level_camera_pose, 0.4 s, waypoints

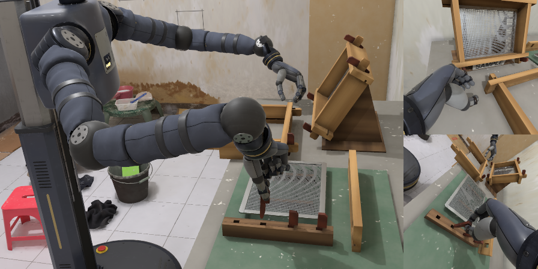R 90 478 774, 17 99 -5, 26 0 97, 0, tips 15 39 124, 16 56 125, 7 45 64, -10 42 57, -21 41 52. L 253 536 1452, -16 76 -63, -97 0 25, 24, tips 15 -28 124, 21 -67 125, 4 -67 125, -13 -67 122, -28 -69 109. Camera 1413, -3 41 91, 100 8 0
R522619443517599495526500597000t500500500i500500500m500500500r500500500l500500500 L563634613484576437403500525024t500500500i500500500m500500500r500500500l500500500

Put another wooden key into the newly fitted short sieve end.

R529611480517598495526500597000t501506498i501494498
